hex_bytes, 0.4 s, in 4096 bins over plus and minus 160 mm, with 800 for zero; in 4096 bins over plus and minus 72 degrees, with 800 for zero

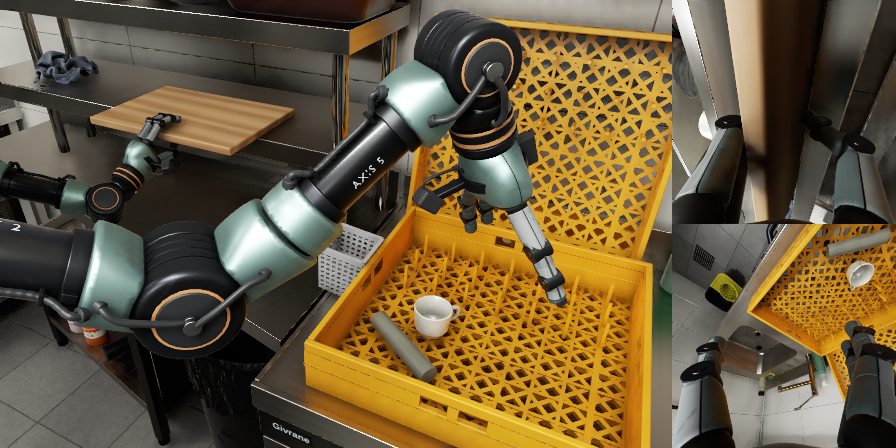R 195 334 484, 36 93 11, -30 0 95, 126, tips 0 -75 146, 12 74 147, -12 74 147. L -354 422 1097, 41 -41 81, 18 91 37, 17, tips 0 28 146, 12 -7 146, -12 -6 147. Camera 1584, 0 53 85, 100 0 0

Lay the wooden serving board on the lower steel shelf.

8027FB7FF8008008000008008008008008008008008008008037FB7F5800800800AA18008A77F68006F88048007027F7
